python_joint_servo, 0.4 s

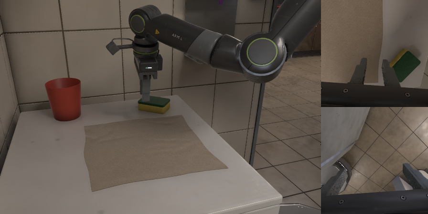R joints 22 57 58 52 -92 -21, 470 -641 124, 0 0 -100, 0 -100 0, 110. L joints 24 31 82 38 -99 43, 552 383 98, 11 -12 -99, 63 -76 17, 30. Torso joints 852. Camera 156 1046 386, 42 -82 -39, -89 -46 0
right.servo_j([0.383, 0.987, 1.004, 0.907, -1.607, -0.372])
right.gripper.move(0.110)
left.servo_j([0.419, 0.547, 1.427, 0.665, -1.734, 0.746])
left.gripper.move(0.030)
torso.move(0.852)

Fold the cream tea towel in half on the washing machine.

right.servo_j([0.378, 0.990, 1.010, 0.912, -1.607, -0.369])
left.servo_j([0.580, 0.427, 1.105, 0.410, -1.700, 0.725])
